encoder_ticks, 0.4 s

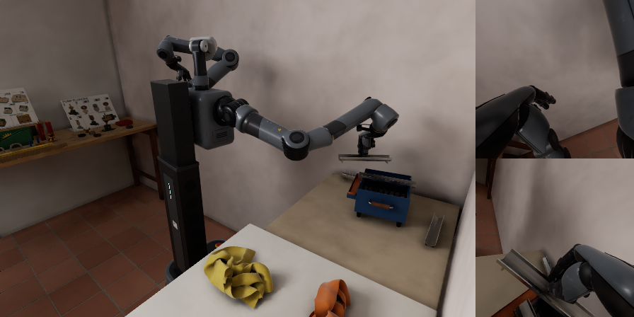R joints 10 69 17 78 96 -90 -56, 497 -564 977, 1 2 -100, 68 74 2, 0, tips 16 41 123, 24 54 124, 6 54 124, -13 42 57. L joints 124 7 53 136 -119 -115 -105, 143 355 1238, 0 1 -100, -92 -38 0, 96, tips 17 13 122, 29 -106 123, 6 -107 125, -18 -107 121. Torso joints 637. Base. Camera -605 -1108 1424, 56 74 -37, 79 -62 -4
2163,2835,2243,2940,3144,1018,1412,0,16,41,123,24,54,124,6,54,124,-13,42,57,3456,2130,2652,3592,699,740,858,96,17,13,122,29,-106,123,6,-107,125,-18,-107,121,637,0,0,2048

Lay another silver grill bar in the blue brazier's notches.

2296,2826,2152,2759,3045,1114,1468,0,22,71,107,23,37,116,6,39,116,-13,41,57,3455,2130,2652,3592,699,741,858,96,17,13,122,29,-106,123,6,-107,125,-18,-107,121,637,0,0,2048
